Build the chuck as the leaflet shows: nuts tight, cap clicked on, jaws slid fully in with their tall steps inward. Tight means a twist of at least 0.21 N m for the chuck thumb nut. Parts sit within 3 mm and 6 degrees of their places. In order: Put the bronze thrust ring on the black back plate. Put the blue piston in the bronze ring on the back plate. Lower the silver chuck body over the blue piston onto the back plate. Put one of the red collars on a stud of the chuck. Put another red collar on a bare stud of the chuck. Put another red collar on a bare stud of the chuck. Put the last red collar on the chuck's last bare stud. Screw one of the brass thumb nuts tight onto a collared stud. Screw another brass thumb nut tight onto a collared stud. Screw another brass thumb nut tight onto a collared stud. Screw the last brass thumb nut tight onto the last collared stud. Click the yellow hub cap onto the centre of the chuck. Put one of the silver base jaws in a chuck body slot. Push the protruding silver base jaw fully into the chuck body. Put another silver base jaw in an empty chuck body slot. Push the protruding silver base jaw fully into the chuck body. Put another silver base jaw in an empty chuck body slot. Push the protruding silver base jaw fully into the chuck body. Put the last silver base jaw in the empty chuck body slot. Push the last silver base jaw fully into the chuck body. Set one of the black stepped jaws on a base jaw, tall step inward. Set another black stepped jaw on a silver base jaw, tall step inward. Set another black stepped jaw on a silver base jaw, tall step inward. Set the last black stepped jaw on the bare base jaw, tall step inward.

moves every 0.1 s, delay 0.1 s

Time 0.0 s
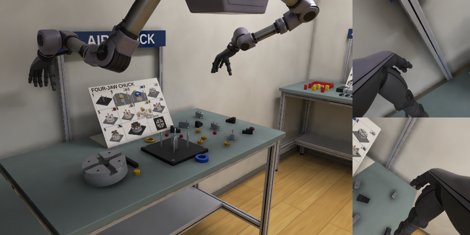C517 R567562668500600500432500573096t515488623i526605624m505606625r484606622l460602603e652482617 L369562566500600500568500427096t515512623i526395624m505394625r484394622l460398603e452524504

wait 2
Rr501490501l500498501
Rr504458494l505476507
Rr505437467l511447495
Rr503450447l512440467
Rr501479458l507463454
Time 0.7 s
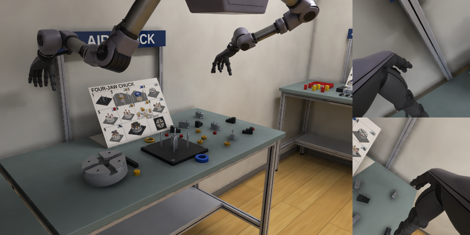C517 R567562668500600500432500573096t515488623i526605624m505606625r488561613l466573609e652482617 L369562566500600500568500427096t515512623i526395624m505394625r484394622l460398603e452524504

Rr500497480l501491467
Rr500499493l499502485
Rr500500495l500501494
R501506496500498500500t500503501i500497501m500496500 L504494496502499499500
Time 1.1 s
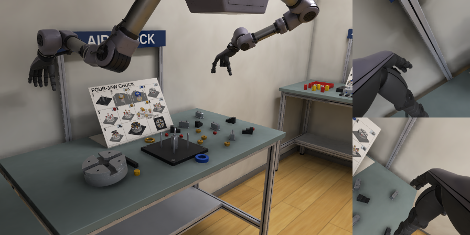C517 R567562668500600500432500573096t515488623i526605624m505606625r489539569l473538563e652482617 L369562566500600500568500427096t515512623i526395624m505394625r484394622l460398603e452524504

R503515489500496500500t500507501i499493501m500493500 L509486491505496498500
R505528480500493500500t500510501i499490501m500490500l500500499 L516473485508493496500
R506537474500490500500t500511500i499490500m500490500 L521460483512491492500
R507543469500487500500t500505500i500497500m500495500 L524450485513490489500
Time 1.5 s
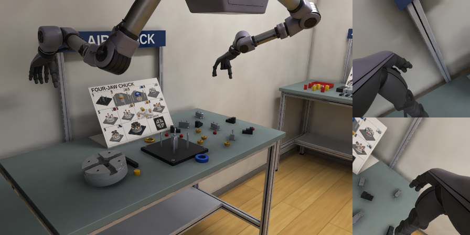C517 R569570663500600500426500568085t515497624i525596626m505597625r489540566l473538560e651496602 L374554563503600509573504432096t515512623i526395624m505394625r484394622l460398603e453524491

R507545466500487500500t500505500i500497500m500495500 L526446488512489486500
R509547466500486500500t500505500m500498500 L529444492511488483500
R508548466500486500500t500513501i500494501m500495500r500501498l500500498 L530443493509488480500
R509548467500486500500t500501500i500499500m500498500r500501500l500499500 L531445493506487479500
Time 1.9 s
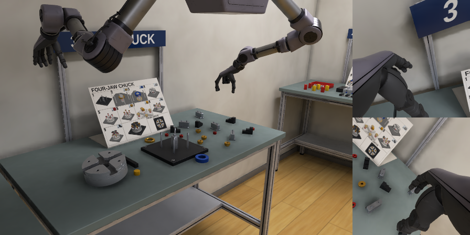C517 R571586651500600500416500555074t515503624i525592626m505592625r489540566l473538559e648506589 L384535559517595525582500443096t515512623i526395624m505394625r484394622l460398603e449518476

R508547467500486500500t500497500i500499499m500499500l500500501 L532449493503486479500
R509545468500487500500i500501499r500499501l500500501 L533456491500486480500
R508542470500488500500 L533462490497486481500
R507536474500489499500 L529471490495487484500
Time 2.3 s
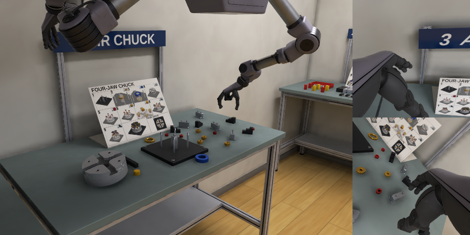C517 R575608636499600500407500536071t515504625i524590625m505590625r489540566l473537560e640516575 L400512556538586536589476462096t515512623i526395624m505394625r484394622l460398603e437495459

R505528480500491499500 L523479491495489487500
R503517488500494500500 L514488494497493492500
R502507495
R501501500 L501499500
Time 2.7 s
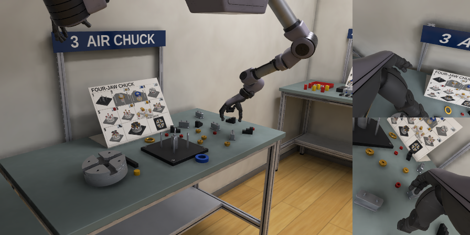C517 R577618629500600500403500526072t515504625i524590625m505590625r489540566l473537560e637518573 L408504553545581537589462476096t515512623i526395624m505394625r484394622l460398603e434486455

hold
hold
B500501503
B501503511
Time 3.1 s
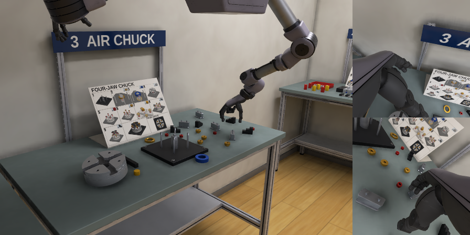C517 R577618629500600500403500525072t515504625i524590625m505590625r489540566l473537560e637518573 L408504553546581537589461476096t515512623i526395624m505394625r484394622l460398603e434485454

B502505522
B504508534
B505511545
B505514556
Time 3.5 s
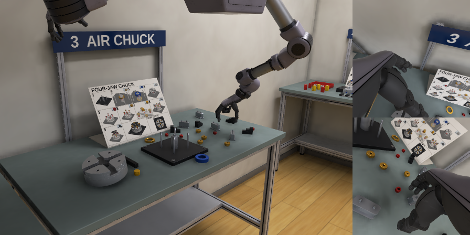C517 R570618629500600500402500520072t515504625i524590625m505590625r489540566l473537560e633518577 L405504544544581539590461481096t515512623i526395624m505394625r484394622l460398603e437485448

B505516563
B506517570
B507519577
B507519580
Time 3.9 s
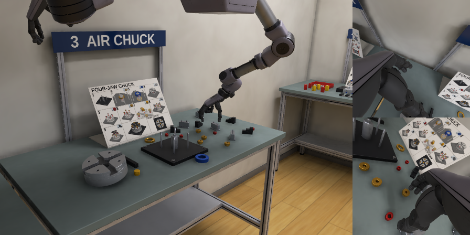C517 R546618629500600500400500503072t515504625i524590625m505590625r489540566l473537560e617518589 L399504516536581546592461497096t515512623i526395624m505394625r484394622l460398603e447485426

B507520582
B507520584
B507521583
L501500500 B507520580
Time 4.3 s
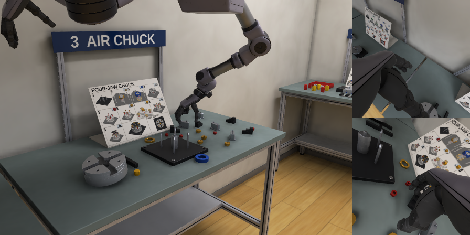C517 R515618622500600500402500479072t515504625i524590625m505590625r489540566l473537560e594518599 L398504478524581554590461518096t515512623i526395624m505394625r484394622l460398603e466485402

B507519577
B506517570
B506515562
B505513553
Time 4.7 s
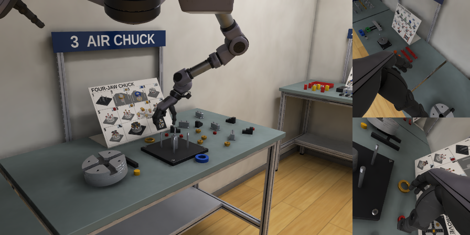C517 R488618609500600500409500458072t515504625i524590625m505590625r489540566l473537560e570518604 L406504443512581558584461538096t515512623i526395624m505394625r484394622l460398603e489484383

L500500500500500499500 B504511545
B503508533
B502505522
B501502511
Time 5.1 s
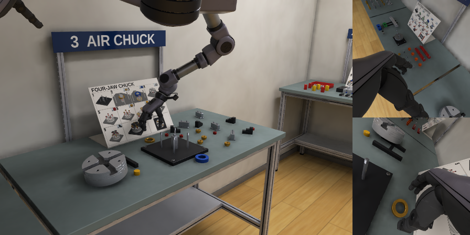C517 R473618598500600500416500446072t515504625i524590625m505590625r489540566l473537560e554518604 L415504422504581559577460549096t515512623i526395624m505394625r484394622l460398603e505485375

hold
hold
R501506502
R502512503
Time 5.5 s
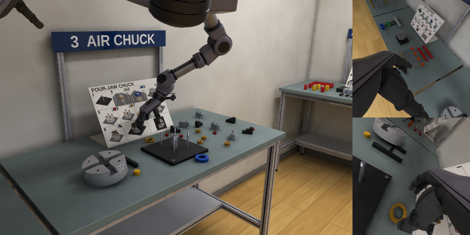C517 R472618597500600500417500445072t515504625i524590625m505590625r489540566l473537560e553518604 L416504421504581559577460550096t515512623i526395624m505394625r484394622l460398603e506485374

R501510502
hold
hold
hold
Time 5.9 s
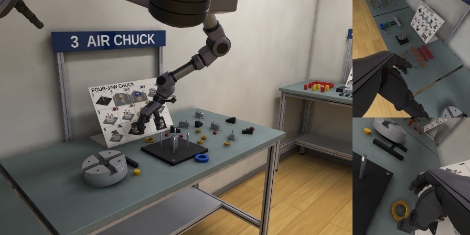C517 R473621598500600500416500445072t515504625i524590625m505590625r489540566l473537560e552520604 L416504421504581559577460550096t515512623i526395624m505394625r484394622l460398603e506485374

R498513502500501500500t500503500i500496500m500496500
R497527504t500504500i499495500m500495500
R497533503t500504500i499495500m500495500
R499528502501500500500t500504500i499495500m500495500
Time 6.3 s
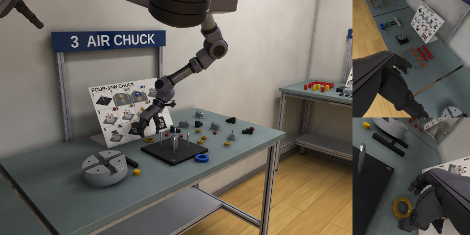C517 R472628599500600500416500446065t515506625i524586625m505586625r489540566l473537560e549522602 L416504420504581559577460550096t515512623i526395624m505394625r484394622l460398603e506485374

R500517501t500504500i500495500m500495500
Rt500504500i500495500m500495500
Rt500504500i500495500m500495500
Rt500504500m500495500
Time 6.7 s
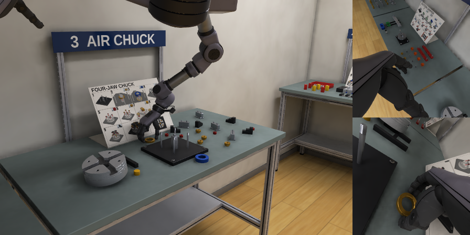C517 R471634599500600500416500446057t515509625i524581625m505581625r489540566l473537560e544526599 L416504421504581559577460550096t515512623i526395624m505394625r484394622l460398603e506485374

Rt500505500i500495500m500495500
Rm500495500
Rt500505500i500495500m500495500
Rt500505500i500495500m500495500
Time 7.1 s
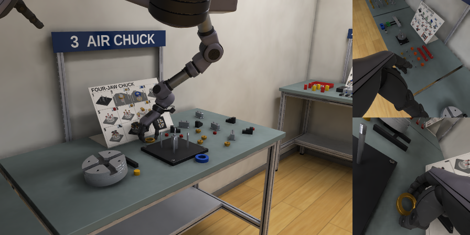C517 R471634599500600500416500446049t515512624i523578625m505574625r489540566l473537560e544526599 L416504421504581559577460550096t515512623i526395624m505394625r484394622l460398603e506485374

Rt500505500m500495500
Rt500501500i500495500m500501500
Ri500495500m500501500
Ri500495500
R502502500t500508499i500497499m500496499
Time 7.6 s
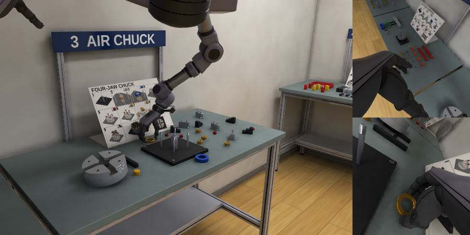C517 R471634599499600500416500446047t515512625i523575626m505573625r489540566l473537560e544526599 L416504421504581559577460550096t515512623i526395624m505394625r484394622l460398603e506485374

Rt501525496i499489498m500489497r500501498l500500498
Rt503539490i499482496m500482494r500500497
Rt504542487i498479494m500481492r500500497l500500497
R502500499t504542486i498477494m500479492r500500497
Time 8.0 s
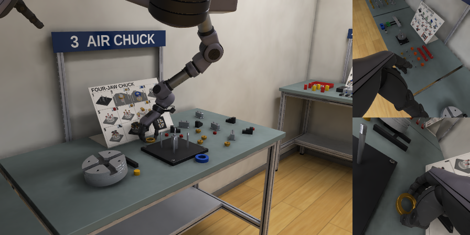C517 R472634599500600500416500446043t514515624i523574625m505572625r489540564l473537558e544526599 L416504421504581559577460550096t515512623i526395624m505394625r484394622l460398603e506485374

R505491496r500500497l500500498
R509479491t505538489i498479495m500480493r500500497l500500498
R517470483t504530493i499483496m500484495r500500497l500500498
R525467474r500501497l500501498
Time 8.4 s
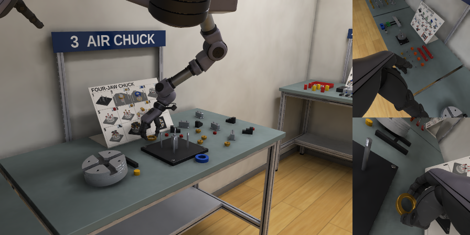C517 R474628597500600501416500446042t514515624i523574625m505571625r489540560l473538555e548524599 L416504420504581559577460550096t515512623i526395624m505394625r484394622l460398603e506485374

R532467466t504535491i498481496m500483494r500501497l500501498
R534468464t505539488i498479495m500481493l500501498
R535468463t505542486i498478494m500479492r500501499l500501498
R535470463r500501499
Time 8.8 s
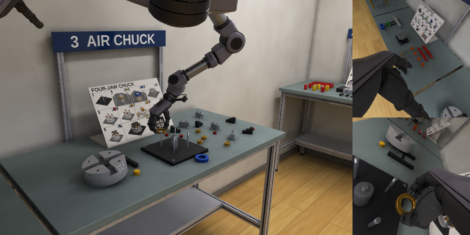C517 R487615584500600501416500446042t515515625i523574626m505571625r488541557l473539552e566515594 L416504420504581559577460550096t515512623i526395624m505394625r484394622l460398603e506485374

R536476463r500502499l500501499
R533486465l500501499
R523502476
R511514488
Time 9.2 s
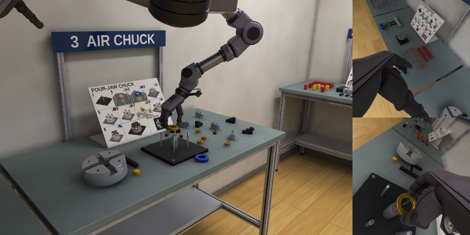C517 R501607569500600501416500446042t515515624i523574626m505571625r488543556l472540551e580506579 L416504420504581559577460550096t515512623i526395624m505394625r484394622l460398603e506485374

R503513497
R501506499
hold
hold
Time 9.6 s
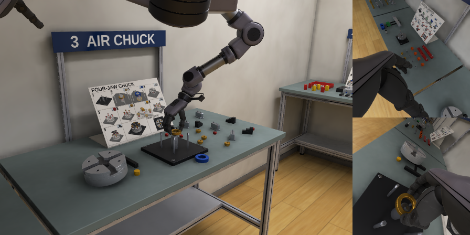C517 R503611567500600501416500446042t515515624i523574626m505571625r488543556l472540551e580507575 L416504420504581559577460550096t515512623i526395624m505394625r484394622l460398603e506485374

R498501504498500500500
R496504507
R496509508498500500500
R498515502
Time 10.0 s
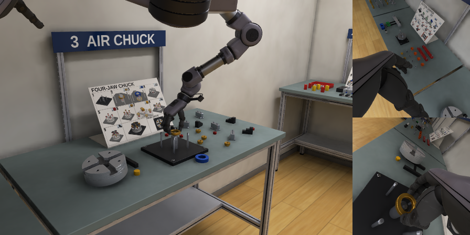C517 R502612569500600499416499446042t515515624i523574626m505571625r488543556l472540551e579508578 L416504421504581559577460550096t515512623i526395624m505394625r484394622l460398603e506485374

R500519500500500500500
R500523499
R500527500
R500528500
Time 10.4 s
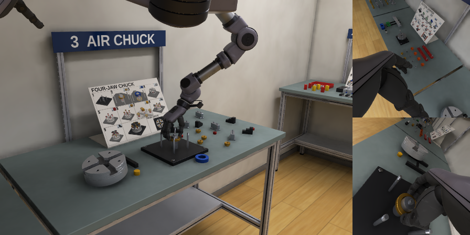C517 R502621569500600498416499446042t515515624i523574626m505571625r488543556l472540551e575512579 L416504420504581559577460550096t515512623i526395624m505394625r484394622l460398603e506485374

R500524500
R500516500
R500508500
hold
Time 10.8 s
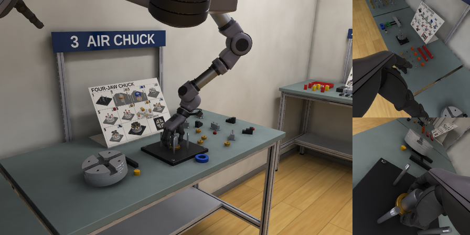C517 R502630569500600498416499446042t515515624i523574626m505571625r488543556l472540551e570517578 L416504420504581559577460550096t515512623i526395624m505394625r484394622l460398603e506485374

hold
Rt504532492i499483496m500484495
Rt501511499i500494499m500494499
Rt500499500i500501500m500500499
Rm500501500
Ri500501500
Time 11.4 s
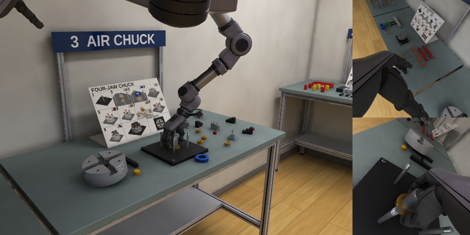C517 R502630569500600498416499446046t514513625i523575626m505572625r488543556l472540551e570517578 L416504420504581559577460550096t515512623i526395624m505394625r484394622l460398603e506485374

Rt500500499i500501500m500501500
Rt500498500i500503500m500503500
Rt500496500i501506500m500508500r500499503l500499502
Rt501495500i501508500m500512500r500498506l500499504
Rt501495500i501509500m500515499r500497507l500499504
Rt500493500i501509500m500516499r500498506l500499505
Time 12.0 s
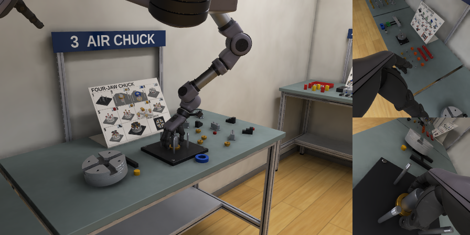C517 R502630569500600498416499446057t515509624i524582626m505581626r488542559l472539553e570517578 L416504420504581559577460550096t515512623i526395624m505394625r484394622l460398603e506485374

Rt500492500i501510499m500510499r500499504l500499504
Ri501506499m500503500l500499504
Rt500497500i500503500
Rr500500501
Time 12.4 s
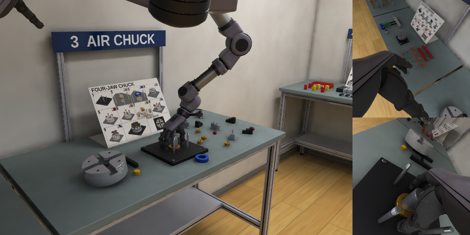C517 R502630569500600498416499446078t515501624i525593625m505595625r489540565l473538558e570517578 L416504420504581559577460550096t515512623i526395624m505394625r484394622l460398603e506485374

hold
R500497500
R500487500
R500477500
R500469501
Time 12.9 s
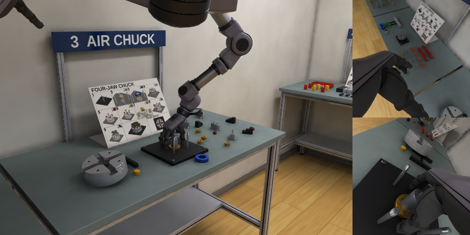C517 R502628569500600498416499446079t515500624i525594626m505594625r489540566l473538559e571516578 L416504420504581559577460550096t515512623i526395624m505394625r484394622l460398603e506485374

R500464500
R502459499
R506460495500499500500
R521479484500494500500
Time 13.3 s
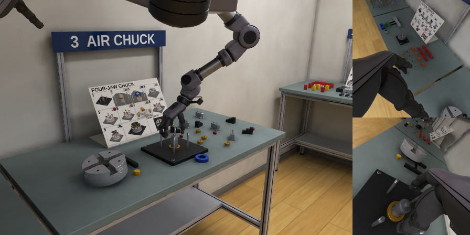C517 R502613569500600498416499446079t515500624i525594626m505594625r489540566l473538559e579508579 L416504420504581559577460550096t515512623i526395624m505394625r484394622l460398603e506485374

R536500471500491500500
R545514464500489500500
R546519463500489500500
R542520468500489500500
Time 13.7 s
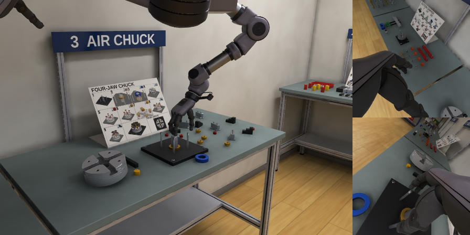C517 R515610559500600499422500437079t515500624i525594626m505594625r489540566l473538559e585502570 L416504420504581559577460550096t515512623i526395624m505394625r484394622l460398603e506485374

R539521469500490500500
R529520477500492500500
R518518486
R508511494500498499500
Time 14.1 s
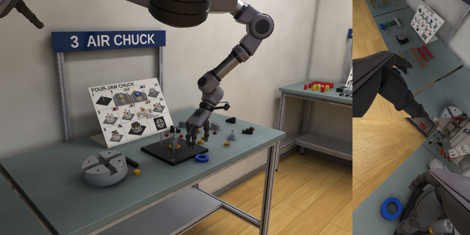C517 R530618547500600500432500427079t515500624i525594626m505594625r489540566l473538559e586501561 L416504420504581559577460550096t515512623i526395624m505394625r484394622l460398603e506485374

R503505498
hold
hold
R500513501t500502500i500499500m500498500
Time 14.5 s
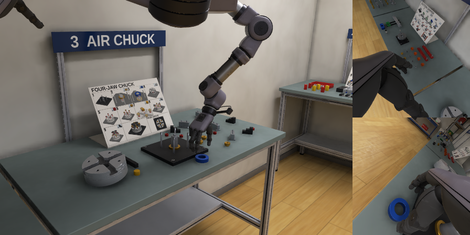C517 R532621546500600500433500426079t515500624i525594626m505594625r489540566l473538559e585502560 L416504421504581559577460550096t515512623i526395624m505394625r484394622l460398603e506485374

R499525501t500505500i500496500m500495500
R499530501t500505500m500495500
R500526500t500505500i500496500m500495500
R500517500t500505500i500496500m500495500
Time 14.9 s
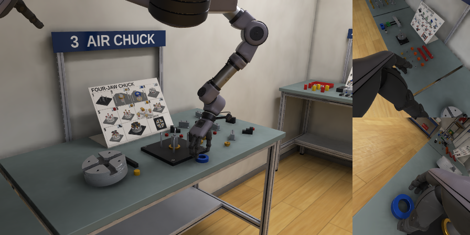C517 R532631546500600500433500426070t515504624i524590626m505589625r489540566l473538559e579510563 L416504420504581559577460550096t515512623i526395624m505394625r484394622l460398603e506485374

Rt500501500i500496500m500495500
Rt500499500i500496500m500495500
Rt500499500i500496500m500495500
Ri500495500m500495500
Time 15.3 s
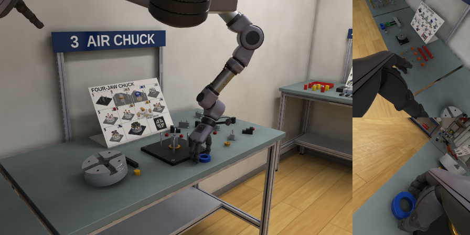C517 R532633546500600500433500426065t515505624i524586626m505584625r489540566l473538559e578511563 L416504421504581559577460550096t515512623i526395624m505394625r484394622l460398603e506485374

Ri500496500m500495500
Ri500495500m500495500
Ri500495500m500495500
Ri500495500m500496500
